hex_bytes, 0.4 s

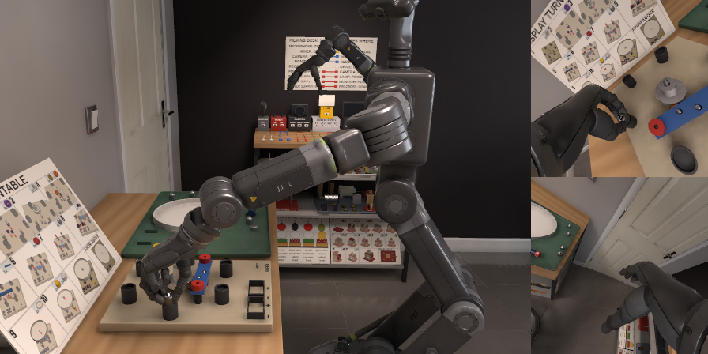R 150 170 1711, 0 100 0, -97 0 24, 96, tips 15 -12 123, 21 106 124, 4 106 125, -13 107 122, -28 104 102. L -179 456 755, 0 100 0, 100 0 -6, 9, tips 14 -34 123, 24 -57 125, 6 -59 125, -10 -43 56, -21 -42 51. Base. Camera 524, 0 28 96, 100 -1 0

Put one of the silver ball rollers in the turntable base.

8008008008008008000008008008008008008008008008008008008008008008008027FD7F5800800800D817ED86E8088077AB80D8017C080D800800800800800800800800800
